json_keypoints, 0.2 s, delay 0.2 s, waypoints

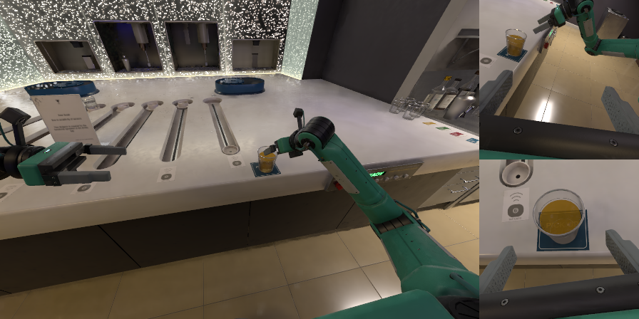R 622 -269 174, 70 9 -71, 13 -99 0, 110. L 480 221 297, 9 -97 -22, -98 -13 14, 110. Head -11 38. Camera 139 -15 531, 78 -15 -61, -19 -98 0
{"right": {"points": [537.7, -280.3, 258.7, 613.0, -204.7, 173.7, 630.4, -333.6, 173.8]}, "left": {"points": [469.0, 337.6, 323.6, 416.5, 212.9, 305.6, 544.2, 229.4, 287.7]}, "head": [-0.187, 0.659]}

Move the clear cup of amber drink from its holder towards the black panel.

{"right": {"points": [535.4, -281.6, 263.0, 610.6, -206.0, 177.9, 627.9, -334.8, 178.0]}, "left": {"points": [469.4, 338.1, 323.4, 416.9, 213.4, 305.3, 544.6, 230.0, 287.6]}, "head": [-0.187, 0.662]}
